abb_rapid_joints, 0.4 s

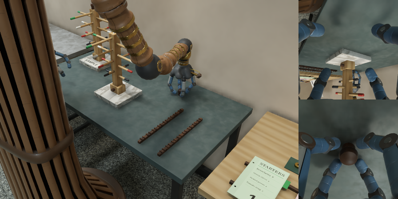R joints 31 23 -41 68 15 -86 -119, 681 -288 785, 0 0 -100, -58 81 0, 48, tips 0 -34 178, 33 0 179, 0 34 179, -34 0 179. L joints -49 -54 42 120 64 -58 -109, 333 323 881, 24 -49 -84, 37 84 -39, 120, tips 0 70 179, 70 0 179, 0 -70 179, -69 0 179. Torso joints 557. Camera -573 -857 1657, 70 44 -56, 53 -84 1
T_ROB_R: MoveAbsJ [31.0,23.2,-40.7,68.1,15.0,-86.1,-119.3], vmax, fine, tool0;
T_ROB_R: g_MoveTo 47.8;
T_ROB_R: Set_thumb [0.0,-33.8,178.5];
T_ROB_R: Set_index [33.5,0.1,178.5];
T_ROB_R: Set_middle [0.0,33.6,178.9];
T_ROB_R: Set_ring [-33.6,-0.1,178.8];
T_ROB_L: MoveAbsJ [-49.0,-54.5,42.1,119.7,64.4,-58.2,-108.8], vmax, fine, tool0;
T_ROB_L: g_MoveTo 119.6;
T_ROB_L: Set_thumb [0.0,69.5,179.0];
T_ROB_L: Set_index [69.9,-0.2,179.1];
T_ROB_L: Set_middle [0.1,-69.7,179.0];
T_ROB_L: Set_ring [-69.3,0.0,179.0];
Set_torso [556.8];

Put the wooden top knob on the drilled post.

T_ROB_R: MoveAbsJ [31.1,23.1,-40.7,68.3,14.9,-86.1,-119.4], vmax, fine, tool0;
T_ROB_R: g_MoveTo 45.5;
T_ROB_R: Set_thumb [0.0,-31.8,178.5];
T_ROB_R: Set_index [31.5,0.2,178.5];
T_ROB_R: Set_middle [0.0,30.6,178.9];
T_ROB_R: Set_ring [-30.6,-0.1,178.8];
T_ROB_L: Set_index [69.3,-0.5,179.2];
T_ROB_L: Set_middle [0.0,-70.0,179.2];
T_ROB_L: Set_ring [-69.7,0.0,179.0];
